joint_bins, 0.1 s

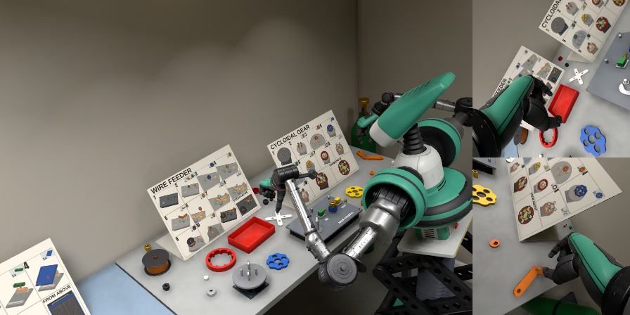R joints 96 105 -81 109 115 -62 -38, 426 -438 101, 0 0 -100, 79 61 1, 13, tips 15 27 124, 15 67 126, 6 43 74, -10 40 66, -21 39 60. L joints 29 69 16 125 87 -86 -8, 455 305 206, 17 5 -98, -76 64 -10, 33, tips 15 -14 124, 15 -79 126, 7 -44 74, -10 -41 66, -21 -39 59. Torso joints 179. Base. Camera -353 1464 1169, 56 -68 -48, -81 -58 -12

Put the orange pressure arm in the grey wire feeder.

126 127 125 127 128 132 126 34 128 128 128 128 128 128 128 128 128 128 128 128 128 128 128 128 128 128 128 128 128 128 88 128 128 128 128 128 128 128 128 128 128 128 128 128 128 128 128 128 128 128
